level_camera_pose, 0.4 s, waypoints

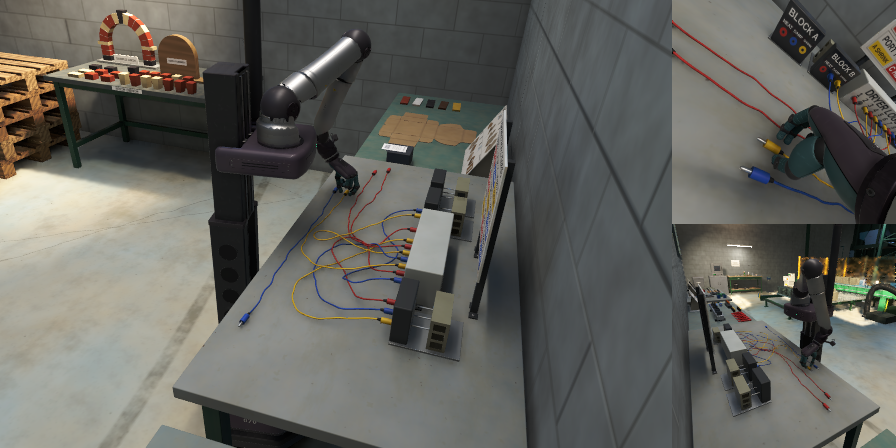R 80 832 1667, 0 100 0, 94 0 -34, 24, tips 15 27 124, 23 66 125, 6 66 125, -10 40 66, -21 39 59. Base. Camera 855, 3 51 86, 100 -5 0
R520708667500600500594500466024t500500500i500500500m500500500r500500500l500500500 B500500500

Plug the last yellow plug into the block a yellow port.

R520711667500600500594500466024
